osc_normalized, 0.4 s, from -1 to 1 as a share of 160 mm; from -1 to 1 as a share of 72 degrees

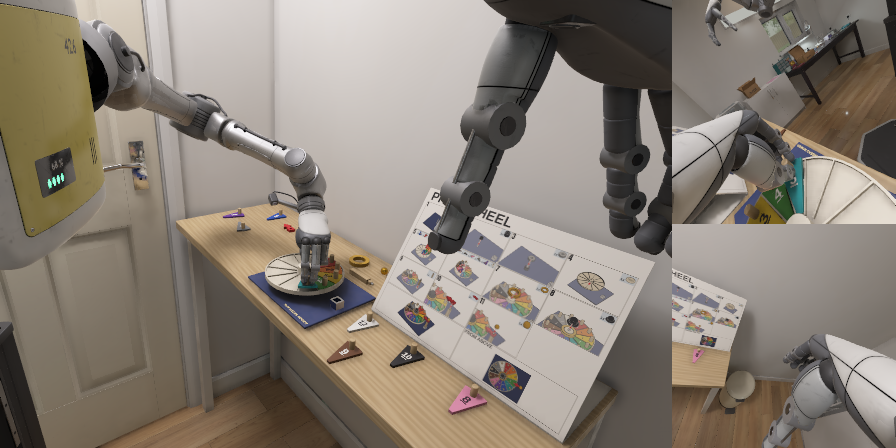R 514 -333 438, 0 0 -100, 100 0 0, 104, tips 9 -10 133, 25 112 135, 7 113 135, -11 113 131. L 446 267 69, -3 -25 -97, -8 97 -25, 3, tips 17 -42 134, 25 -62 135, 7 -60 135, -12 -46 60. Base. Camera 359 -525 519, 17 91 -38, 99 -16 5

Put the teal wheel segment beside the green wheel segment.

[0.002, -0.001, -0.001, 0.000, 0.000, 0.000, -1.00, 0.000, 0.000, 0.000, 0.000, 0.000, 0.000, 0.000, 0.000, 0.000, 0.000, 0.000, 0.000, -0.001, -0.028, -0.037, 0.094, -0.004, -0.007, 0.99, 0.010, 0.038, 0.011, 0.005, -0.026, 0.011, -0.001, -0.018, 0.005, 0.000, 0.000, 0.000, 0.000, 0.000, 0.000]
